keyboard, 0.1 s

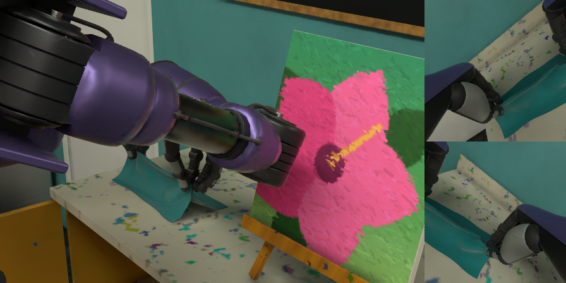R -71 730 1638, 0 100 1, 81 0 59, 0, tips 26 69 218, 38 91 221, 7 89 219, -22 88 213, -48 92 191. L -230 730 1859, 1 100 1, -81 1 -59, 0, tips 26 -68 218, 37 -91 221, 7 -88 219, -22 -88 213, -48 -91 191. Camera 824, -1 36 93, 100 2 0

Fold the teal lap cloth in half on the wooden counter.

R> a4 r14 s3 L> a5 r13 s3
